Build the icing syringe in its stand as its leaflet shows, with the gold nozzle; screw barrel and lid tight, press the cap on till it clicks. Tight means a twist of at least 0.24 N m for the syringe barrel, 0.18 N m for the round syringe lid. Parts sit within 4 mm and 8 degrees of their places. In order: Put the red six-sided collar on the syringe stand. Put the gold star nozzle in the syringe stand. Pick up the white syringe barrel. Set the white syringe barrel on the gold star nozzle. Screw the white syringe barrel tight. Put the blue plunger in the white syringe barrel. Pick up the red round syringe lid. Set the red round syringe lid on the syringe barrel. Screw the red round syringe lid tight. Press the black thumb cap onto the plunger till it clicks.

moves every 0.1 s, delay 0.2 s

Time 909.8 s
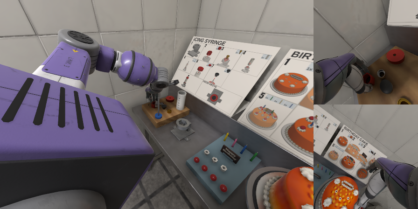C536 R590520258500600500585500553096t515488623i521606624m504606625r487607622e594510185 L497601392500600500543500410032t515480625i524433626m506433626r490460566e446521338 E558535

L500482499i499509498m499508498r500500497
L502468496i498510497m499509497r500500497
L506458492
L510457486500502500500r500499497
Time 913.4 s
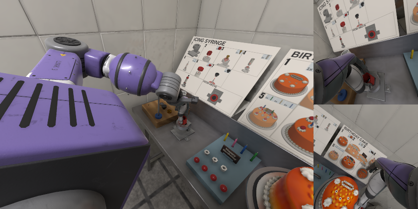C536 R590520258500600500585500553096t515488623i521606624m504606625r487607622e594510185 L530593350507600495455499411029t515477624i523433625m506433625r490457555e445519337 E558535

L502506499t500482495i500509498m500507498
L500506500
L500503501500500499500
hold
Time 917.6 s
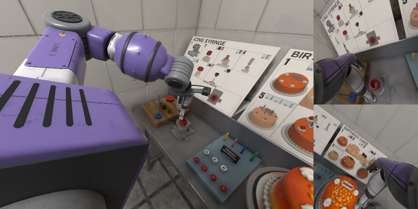C536 R590520258500600500585500553096t515488623i521606624m504606625r487607622e594510185 L530578352499600499455499411052t515500624i515409625m506456574r490460566e445511335 E558535

L492486518500523500500t501488484i501511486
L491494520500529500500t501490487i501510491
L490498522501530500500i500504497
L490502523501530500500i500503499
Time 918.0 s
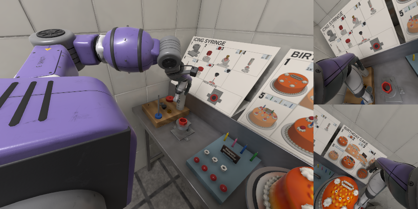C536 R590520258500600500585500553096t515488623i521606624m504606625r487607622e594510185 L527570360499600499432499427029t516485609i516424608m506456574r490460566e435526334 E558535

L490505524501530500500t500498500
L490508524501530500500t500496499i501504499m500500499r500500499
L490510522501528500500t500498500i500501500m501500500r500500501e505504502
L490517522501523500500t500498500i500502500r500500499e508511502
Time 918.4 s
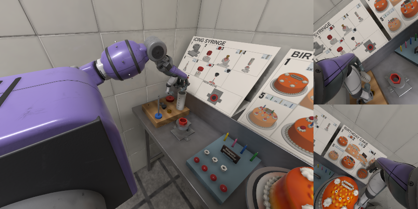C536 R590520258500600500585500553096t515488623i521606624m504606625r487607622e594510185 L523572369500600499409500458025t516482607i516427607m506456574r490460566e434544334 E558535

L491525520500516500500i499499500m500500501r500500501
L493535515500509500500i500499500
L496540510
L498534504
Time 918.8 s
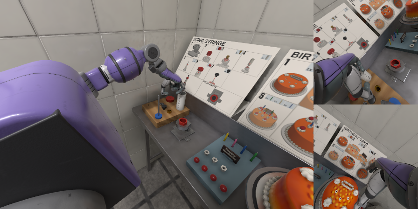C536 R590520258500600500585500553096t515488623i521606624m504606625r487607622e594510185 L519581377500600499401500487022t516479607i517428607m506456575r490460566e437548334 E558535

L498524501
L499512500
hold
L500500500
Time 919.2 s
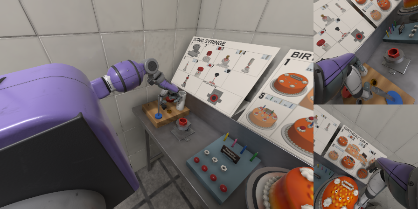C536 R590520258500600500585500553096t515488623i521606624m504606625r487607622e594511185 L518594379500600500401500488022t516479607i517427607m506456575r490460567e438555333 E558535

hold
L500501500
L500508500
L500516500
L499520500
L499519500
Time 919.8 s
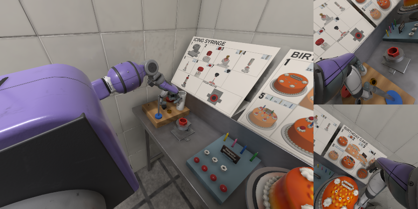C536 R590520258500600500585500553096t515488623i521606624m504606625r487607622e594511185 L518595379500600500401500488022t516479607i517427607m506456575r490460567e437556333 E558535

L500517500
L500515500
L500514500
L500513499
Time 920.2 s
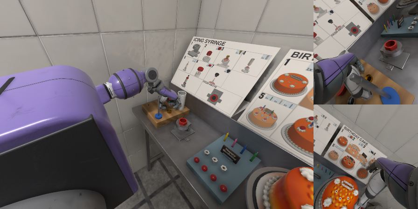C536 R590520258500600500585500553096t515488623i521606624m504606625r487607622e594511185 L518603379500600500401500488022t516479607i517427607m506456575r490460567e438560332 E558535

L500508500
hold
hold
Lt501497500i500502501
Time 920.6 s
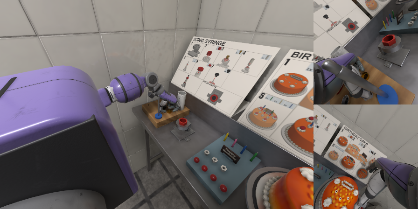C536 R590520258500600500585500553096t515488623i521606624m504606625r487607622e594511185 L518608379500600500401500488022t516479606i517427607m506456575r490460567e438562331 E558535

Lt501495500i500504501
hold
L500501500i500505500
Li501505500
Lt500499500i501505500
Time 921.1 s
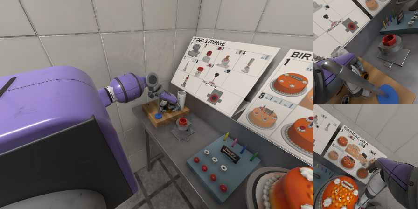C536 R590520258500600500585500553096t515488623i521606624m504606625r487607622e594511185 L518608379500600500401500488017t517475607i517430608m506456575r490460567e438562331 E558535

Lt500498500i501505500
Lt500497500i500505500
Lt500497500i500505500
L500500500t500501500i500501500m500500499
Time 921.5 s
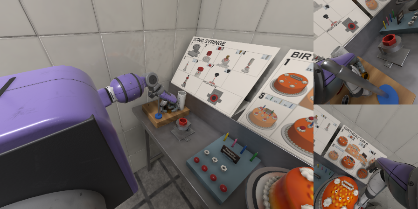C536 R590520258500600500585500553096t515488623i521606624m504606625r487607622e594511185 L518608379500600500401500488012t517473607i518435608m506456575r490460567e438562331 E558535

Lt500498498i500503498m500500498r500500498
Lt501495497i501505497m500500497r500500497
Lt501493497i501507497m500500497
Lm500500497r500500497
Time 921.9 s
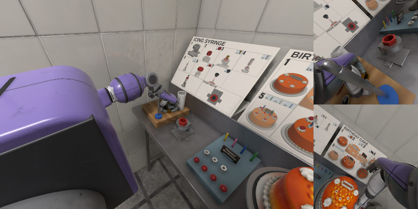C536 R590520258500600500585500553096t515488623i521606624m504606625r487607622e594511185 L518608379500600500401500488010t517472606i518437607m506456573r490460566e438562331 E558535

Lt500493497i501509497m500500497r500500497
Lm500500497
Lm500500497r500500497
L500499500
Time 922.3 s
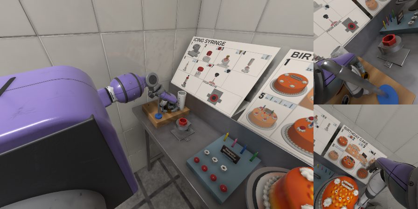C536 R590520258500600500585500553096t515488623i521606624m504606625r487607622e594510185 L518608379500600500401500488010t517471606i518436608m506456569r490460562e438562331 E558535

L500496500m500500497r500499497
L501490500
L501482500i502509496m500500497r500499498
L500475499
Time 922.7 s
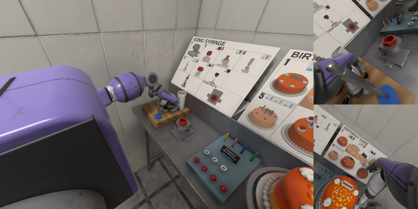C536 R590520258500600500585500553096t515488623i521606624m504606625r487607622e594511185 L518607379500600500401500488009t517471607i518436608m506456566r490459559e438562331 E558535

L500472496m500499498r500499498
L504473487500498500500
L511477474500494500500
L516480463500491500500
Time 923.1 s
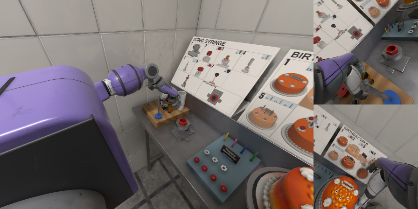C536 R590520258500600500585500553096t515488623i521606624m504606625r487607622e594510185 L518596378500600500401500487010t517471607i518436608m506456563r490458556e437557332 E558535

L518482458500490500500
L517483458499490500500
L517482459499490500500
L513490468499492500500
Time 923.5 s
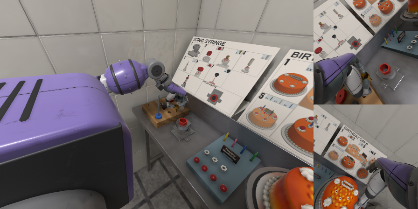C536 R590520258500600500585500553096t515488623i521606624m504606625r487607622e594510185 L526587360500600500404500473010t517471607i518436608m506455563r490458556e433552332 E558535

L508503480
L504509491499499499500
hold
L500502499
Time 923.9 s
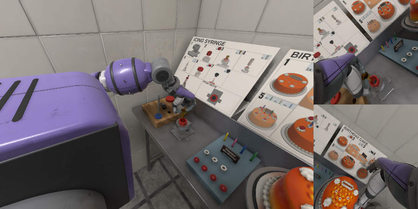C536 R590520258500600500585500553096t515488623i521606624m504606625r487607622e594510185 L530586350500600500406500466010t517471607i518436608m506455563r490458556e434549333 E558535

hold
L500500500
L501504501501500500500
L501513501503500500500
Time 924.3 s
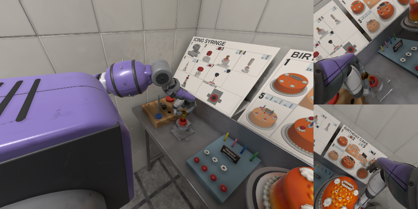C536 R590520258500600500585500553096t515488623i521606624m504606625r487607622e594510185 L530587350500600500406500466010t517471607i518436608m506455563r490458556e433549332 E558535

L501519500503500499500
L501522500
L500518500
hold
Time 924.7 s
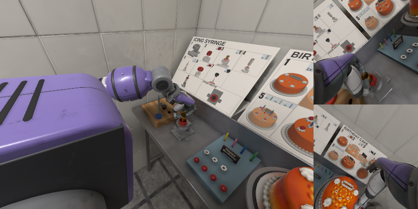C536 R590520258500600500585500553096t515488623i521606624m504606625r487607622e594511185 L530594350501600503406502466010t517471607i518436608m506455563r490458556e433553331 E558535

L500502500
hold
hold
Lt500497499i500505498
